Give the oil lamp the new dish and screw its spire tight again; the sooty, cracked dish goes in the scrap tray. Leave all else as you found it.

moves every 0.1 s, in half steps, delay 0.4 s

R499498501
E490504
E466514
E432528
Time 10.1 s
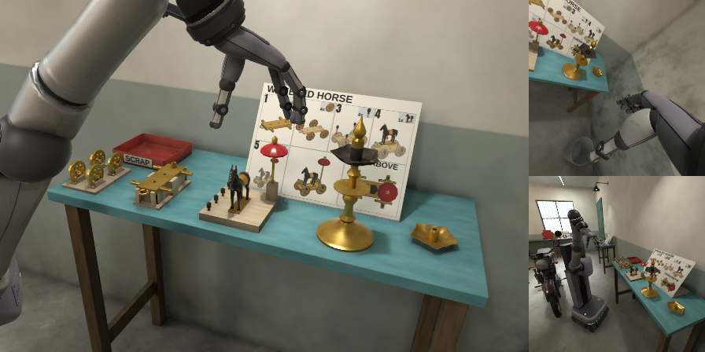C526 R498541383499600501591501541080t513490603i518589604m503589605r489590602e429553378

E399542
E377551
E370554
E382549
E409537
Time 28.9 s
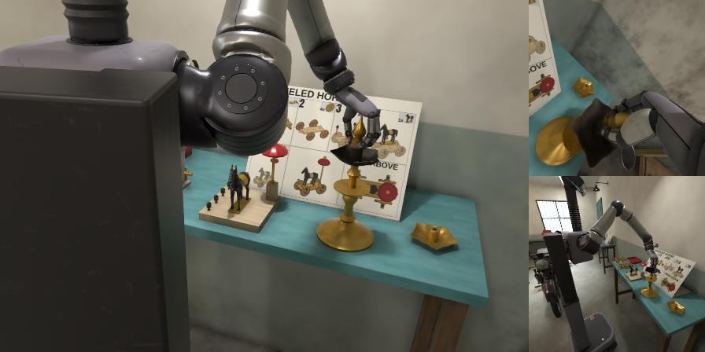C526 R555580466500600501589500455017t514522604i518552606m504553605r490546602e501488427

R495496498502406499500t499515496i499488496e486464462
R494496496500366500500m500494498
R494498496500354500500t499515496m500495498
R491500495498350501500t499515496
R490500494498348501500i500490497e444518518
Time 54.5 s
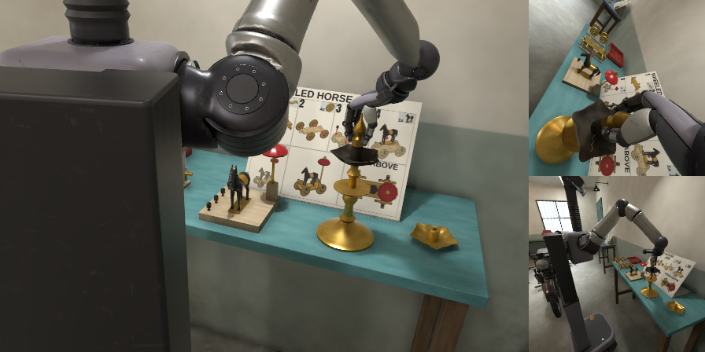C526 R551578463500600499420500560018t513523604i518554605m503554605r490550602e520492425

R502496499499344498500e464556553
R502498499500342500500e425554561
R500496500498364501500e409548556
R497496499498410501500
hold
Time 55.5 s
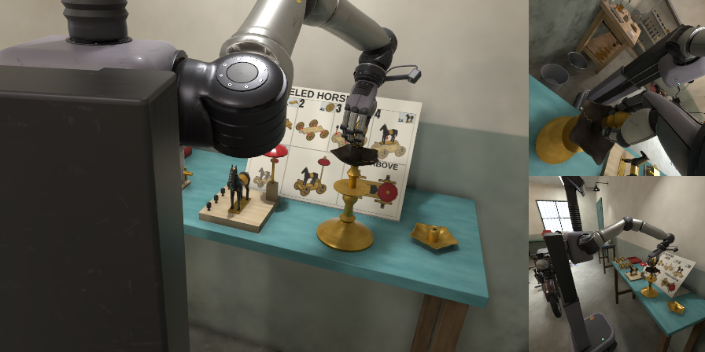C526 R555578463501600500452500412018t512524604i518555605m503555605r490550602e510511441

R498498496502512499500t500499500i500501500m500501500r500501500
R499498498500526500500t500498500i500502500m500502500r500502500
R498498496500564500500t500497500i500503500m500503500r500504500
R498498496500606500500t500496500i500504500m500504500r500505500
R497498495500638500500t500495500i500506500m500506500r500511500
R496496496500652500500r500510500
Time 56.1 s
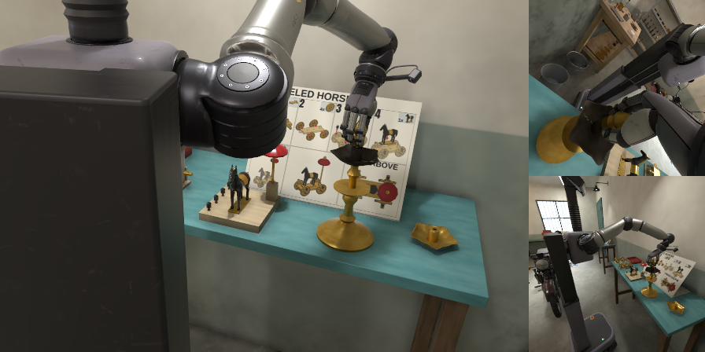C526 R555578463501600500448501415022t512522604i518556605m503556605r490551602e511511441

R494496496501656502500i499503500
R495496498500656500500
R495496498501656502500
R496496500500656500500e459442476
R496498500500656500500
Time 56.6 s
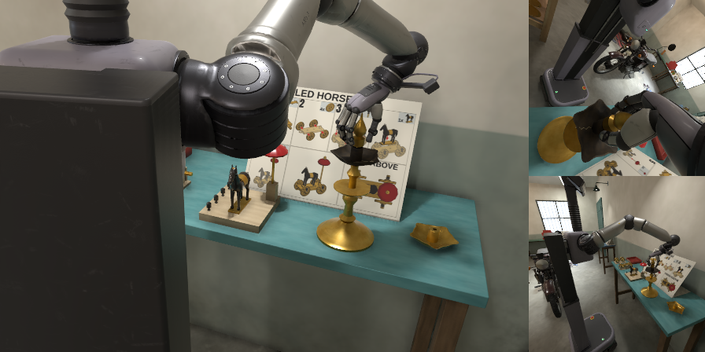C526 R553578461501600499401501486033t512516604i518562605m503563605r490563602e516507437

R496498500500656500500
R496498500502656499500
R496498500502658499500
R498498501502658499500e392474480
R498498501502656499500e421454457
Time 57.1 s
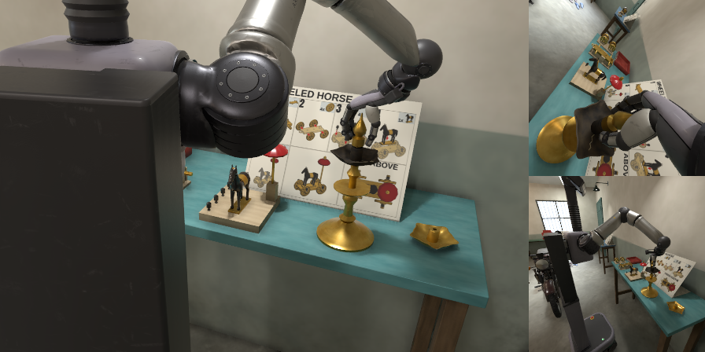C526 R550578463500600499442501582034t512516604i517563605m503563605r490563602e508496433

R500498500502646499500e462440436
R498498496500636500500
R500496500500630500500e545442433
R501494502501628497500e565458450
R499494503500632500500
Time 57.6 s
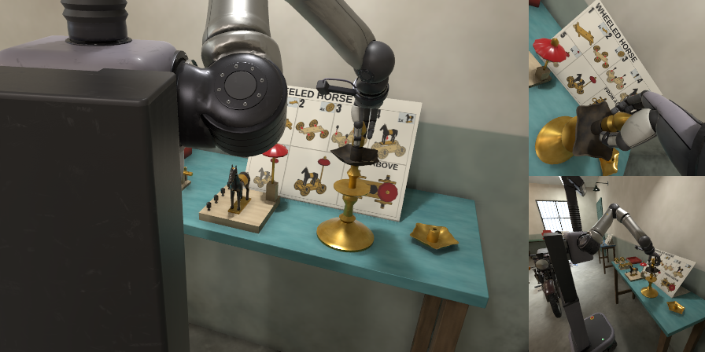C526 R551579466499600500546500589034t512516604i517563605m503563605r490563602e490488427

R497496499500638500500
R497498499498646501500
R496500497498652501500e524550557
R496500497498656501500
R498500496498656501500
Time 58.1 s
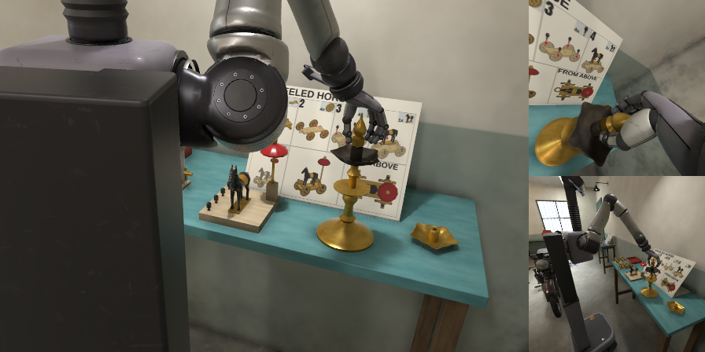C526 R553578467500600502599500516034t512516604i517563605m503563605r490563602e499481419

R497500495498646501500e546568553
R496500496498602501500
hold
R496496497500518500500
hold
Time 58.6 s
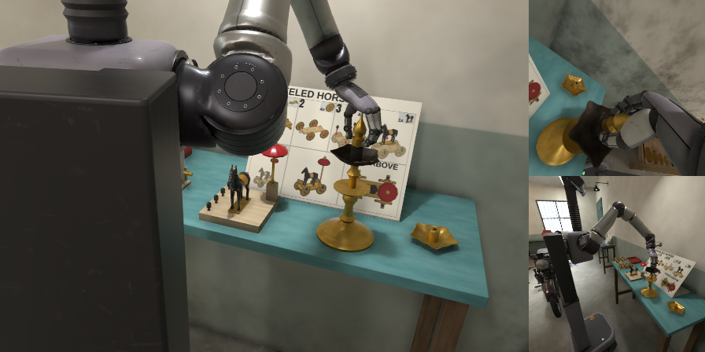C526 R555578466501600502561501421034t512516604i517563605m503563605r490563602e505493431

hold
R499498498500500500500t501501500m500499500
Rt501505500i500496500m500495500r500496500
hold
Rt500504500i500496500m500495500r500496500
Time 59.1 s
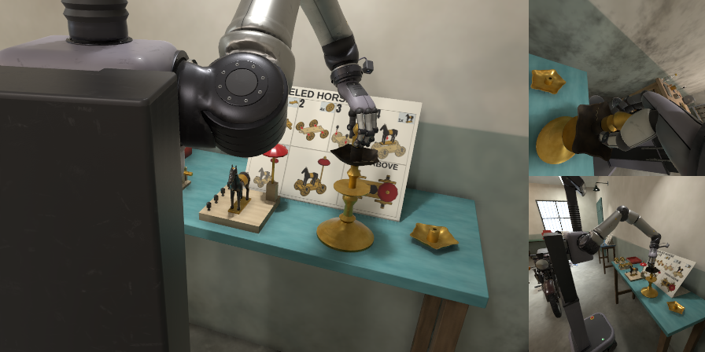C526 R555578465501600501540500408034t512516604i517563605m503563605r490563602e508496433

Rt500504500i500496500m500495500r500496500
Ri500496500m500495500r500496500
Rt500499500i500496500m500495500r500496500
Ri500495500m501500500r500496500
Rt500503499i500499499m501499499r500494500
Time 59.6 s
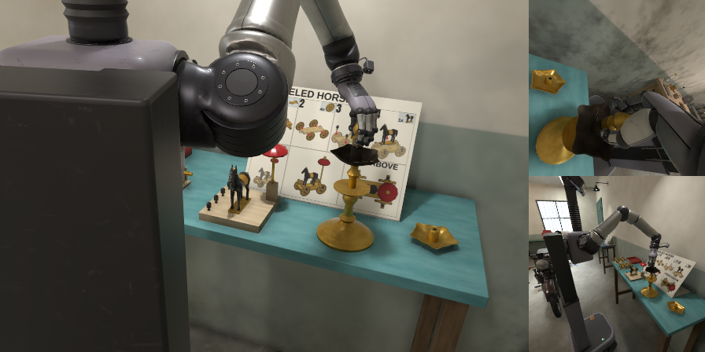C526 R555578465501600501540500408023t513521604i517558605m503557605r490558602e508496433

Rt500510498i500498499m500498499
Rt501514497i500496499m500496499
R497498499500496500500t500510498
R496498497500490500500i500495499m500495498
R496498497500458500500
R496498497500414500500
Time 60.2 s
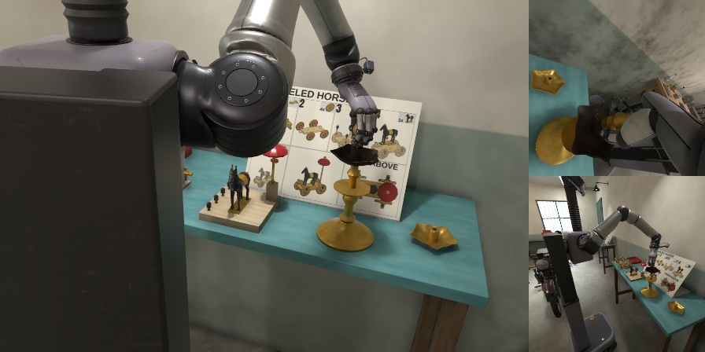C526 R555578465501600501540500408020t513522604i517555605m503555606r490550602e508496433

R495496498500374500500e459442453
R495496498500352500500
R495496498500344500500t500511498i500495499e470436435
R495496498500342500500t500512497i500494498
R495498498500344500500t500514496i500493498
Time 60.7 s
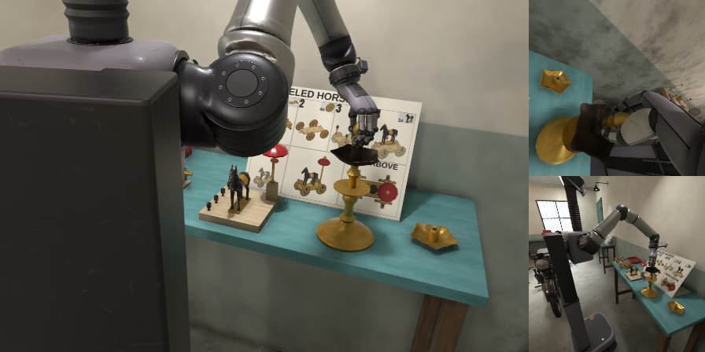C526 R555578466501600501564500423019t514523604i518555605m503554605r490550602e504491429

R495498498500348500500
R494498496500350500500m501496499
R495498494498350501500t499514496i499494498e469518524
R496498496500346500500e513520527
R498498496500344500500
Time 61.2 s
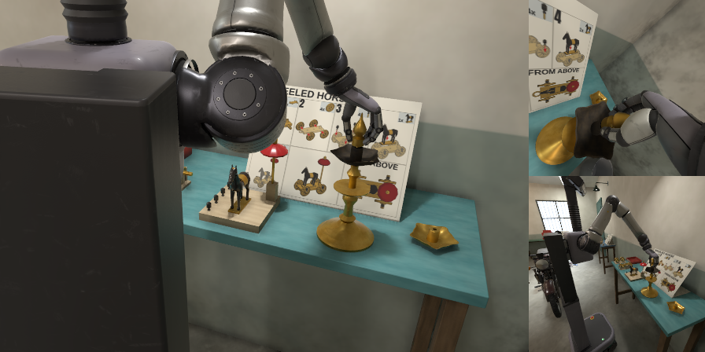C526 R553578467500600501598500520018t514523605i518554605m503554605r490550602e498481419

R500496496502342499500e599514507
R500498496502342499500
R500498496500342500500
R501498497500342500500
R501498497500342500500
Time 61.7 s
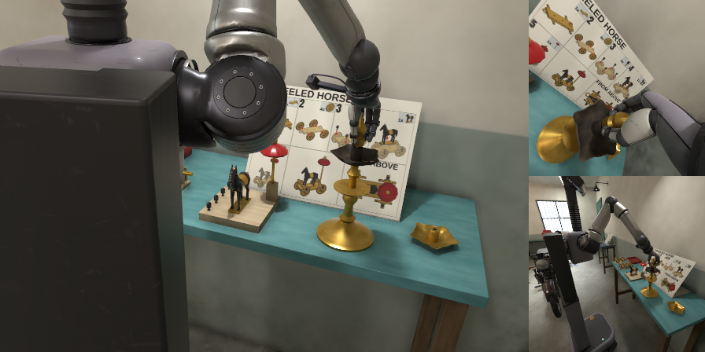C526 R550578465499600499529501596018t513524604i517555605m503555606r490550602e501484422

R501498497500342500500
R502498499500342500500
R502498499498342501500t500512496m500494497e538570537
R500498500497342499500
R503498501499342498500
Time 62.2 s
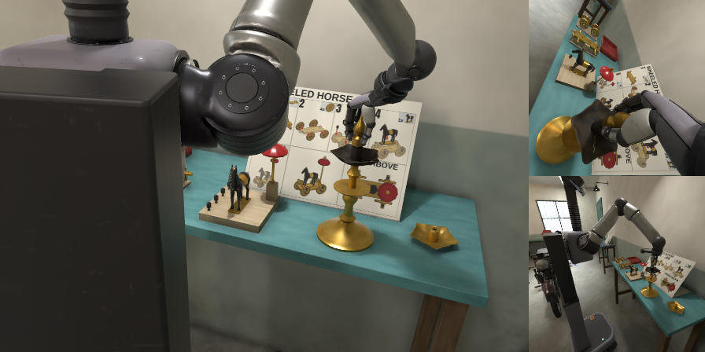C526 R550578463500600499427500569018t513524604i517555605m503555606r490550602e519492425

R503498501500344500500e465556551
R501498502500344500500e424556562
R498496501498366501500e406550558
R496494502498410501500e424536540
R496492500
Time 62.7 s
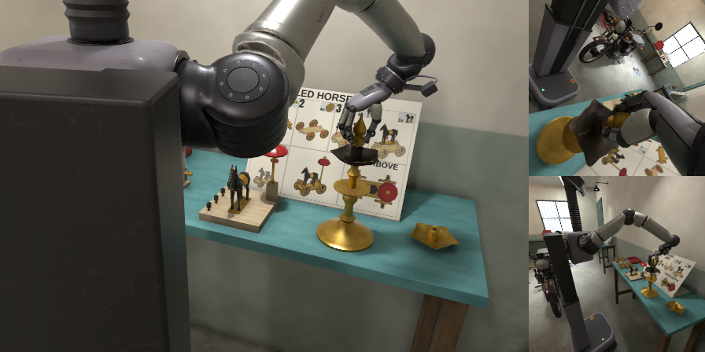C526 R553578462501600499406501465018t513524604i517555605m503555605r490550602e522505434

R497492499t501511498i500494499m501495499
Rt500512497m501494499
R497494499t500508498i500496499m500495499
hold
hold
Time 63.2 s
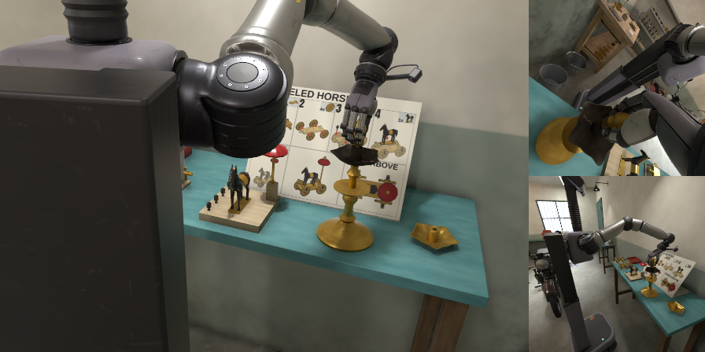C526 R555578463501600499452500412018t513524604i517555605m503555605r490550602e509511441

hold
hold
hold
R496496497
hold
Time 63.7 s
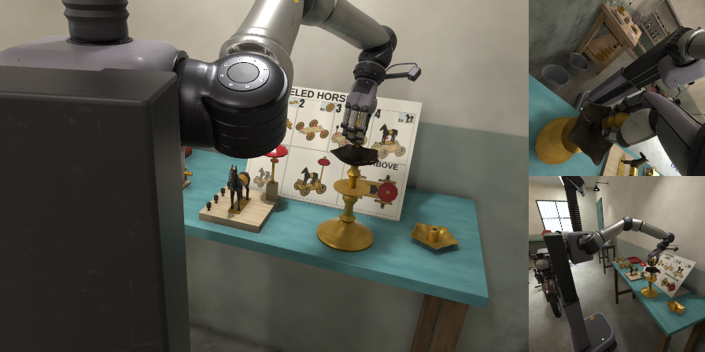C526 R555577463501600499453500412019t513523604i518555605m503555606r490550602e509511441

hold
hold
R500482496502504499500
R506468490502514499500
R525466474500542500500
R545476455500570500500
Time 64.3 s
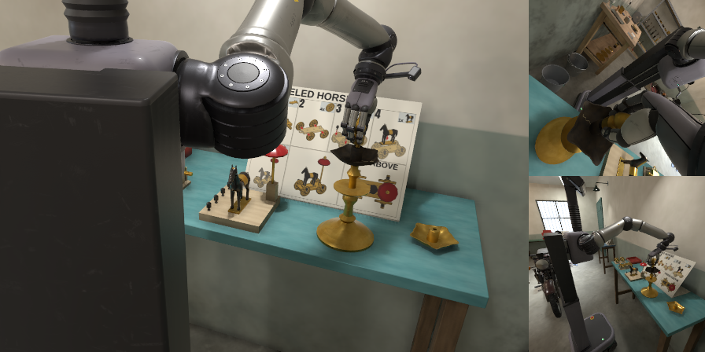C526 R555577463501600500452500412019t513523604i518555605m503555606r490550602e509511441

R565490441500594500500t501510498i500495499m501495498
R575498434500606500500t501511497i500494498m501494497
R575500432500612500500t501513496
R574500432500612500500
R567510438500612500500
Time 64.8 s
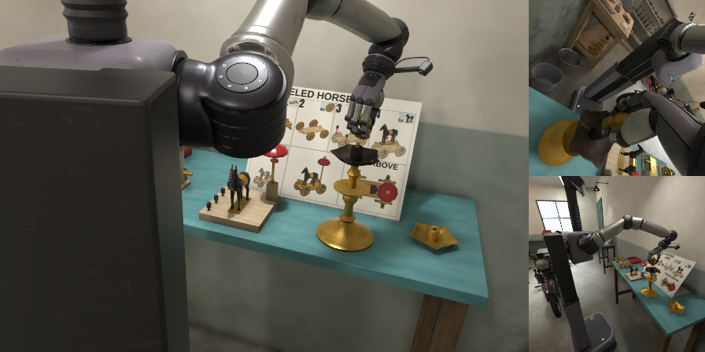C526 R559573458501600500432501426019t513523604i518555605m503555606r490550602e516509438

R558528447500612500500
R543562461500614500500
R529594477500614500500
R513622489500614500500
R502636495500614500500
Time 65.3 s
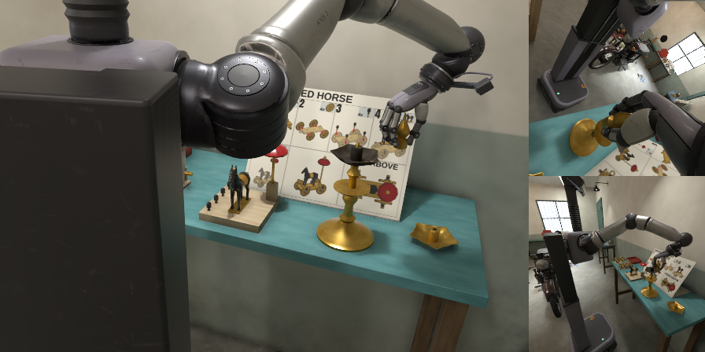C526 R572574445501600499400501495018t513524604i518555605m503555605r490550602e531508430

R496644497502614499500e520530499
R494648496501612497500
R495650498499604498500
R495648498499588498500
R497636499500560500500
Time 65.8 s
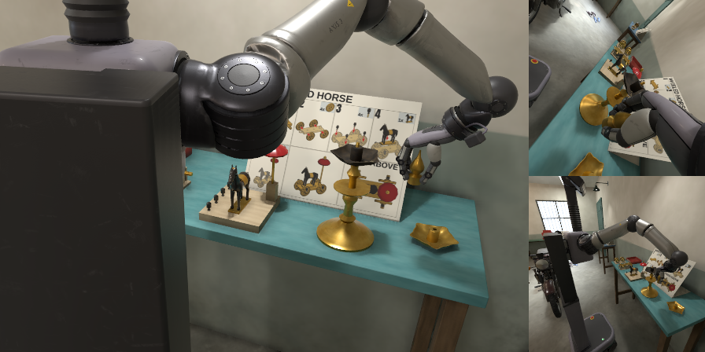C526 R576595442499600499427500568018t513524604i518555605m503555605r490550602e536513429

R498618501499532498500
R498586501
R497556499
hold
R496510497502500499500
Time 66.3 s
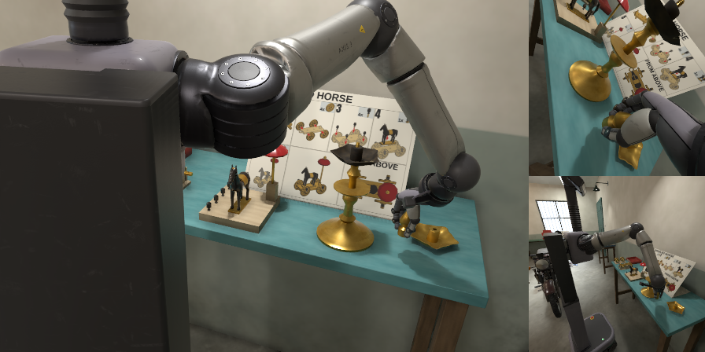C526 R576625443499600499481500598018t513524604i518555605m503555605r490550602e542525428

R496500500
hold
hold
hold
hold
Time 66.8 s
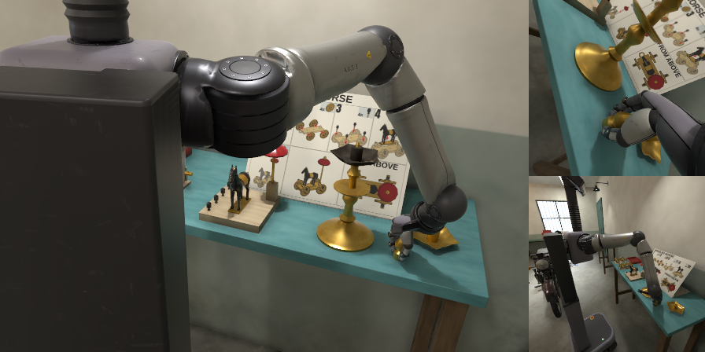C526 R575635443499600499484501599018t513524604i518555605m503555605r490550602e544531427

hold
R498498501
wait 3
R499498498t501509498i499495499m500495498
R499498498500502500500t500503500i500498500m500498500
Rt500499500i500501500m500501500r500501500
R497500499500504500500t500498500i500502500m500502500r500503500
Rt500497500i500504500m500504500r500504500
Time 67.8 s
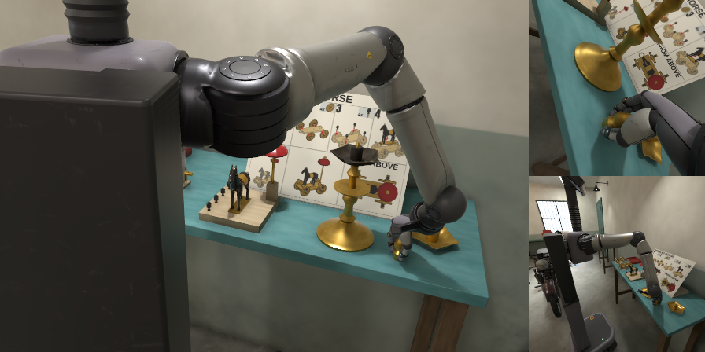C526 R575635444499600500484500599018t513524604i518555605m503555605r490550602e544531428

R497496499t500496500i500504500m500504500r500505500
R499476498t500490500i500510500m500510500r500513501
R499450498500496500500r500513500
R497410499t499494500r500511500
R496374500
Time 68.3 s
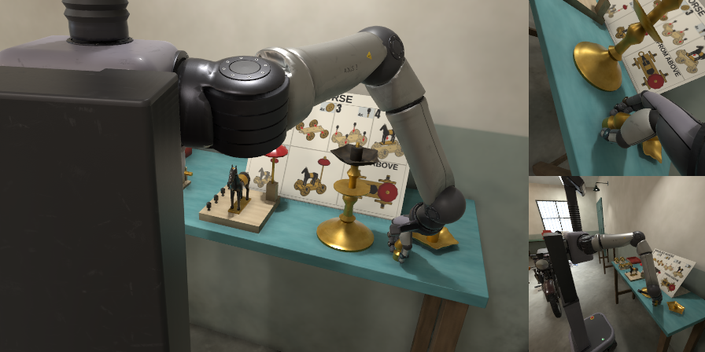C526 R575635444499600500486500599026t513520604i518559605m503559606r490554602e544531427

R496348500500496500500
R494338501500496500500
R494334501500492500500
R489334501500488500500
R486332503500484500500
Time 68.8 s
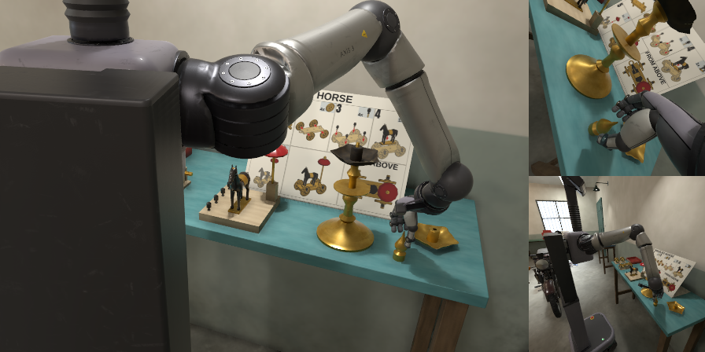C526 R575618444499600500484500599043t513511604i518567605m503567606r489568602e539517428

R478338511498482501500
R452370535498480501500
R425410564498478501500
R399456585500478500500e411474515
R388488593500480500500e415488517
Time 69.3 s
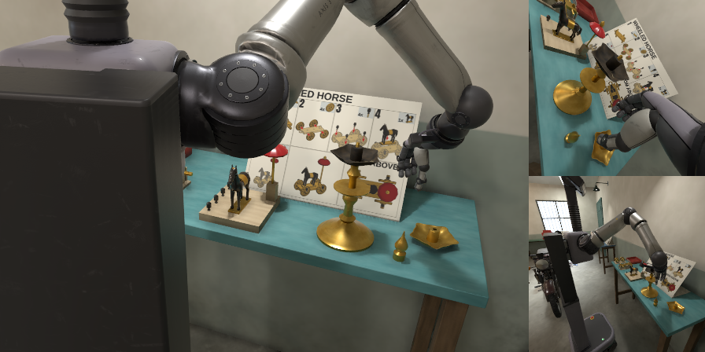C526 R573584444500600500476500597043t512511604i518567605m503567606r489568602e525498427

R401504580500484500500
R425508560500488500500
R454506534
R477502516501496502500
hold
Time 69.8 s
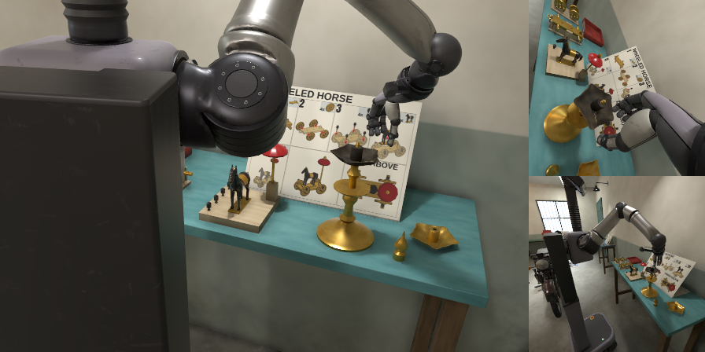C526 R556574459500600499463501593043t512511604i518567605m503567606r489568602e507492429

hold
hold
R498512501
R498526501
R498538501
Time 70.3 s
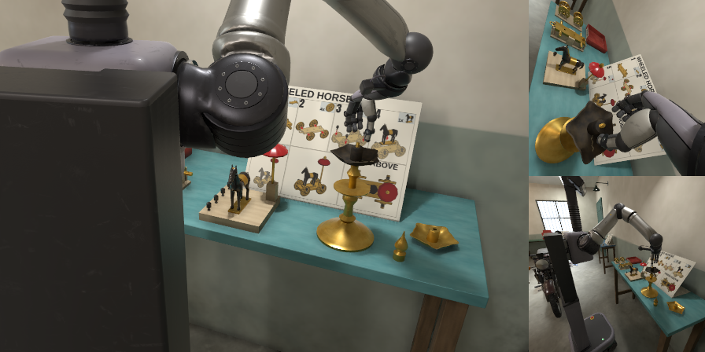C526 R550575464499600499459500591043t512511604i518567605m503567606r489568602e504492430

R496540502
R497536499
R497530499
R497522499
R497512499
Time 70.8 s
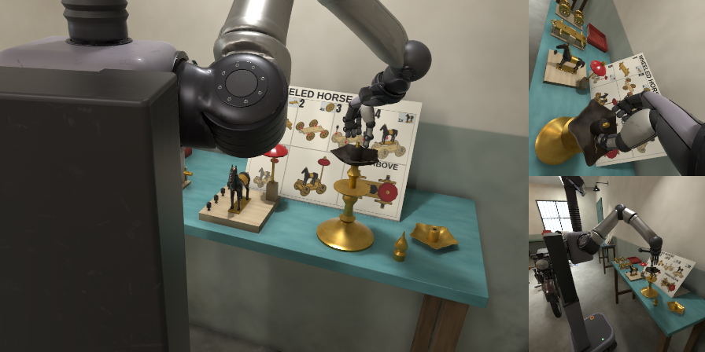C526 R550580464499600499459500591043t512511604i518567605m503567606r489568602e506495432

hold
hold
R497500499
hold
hold
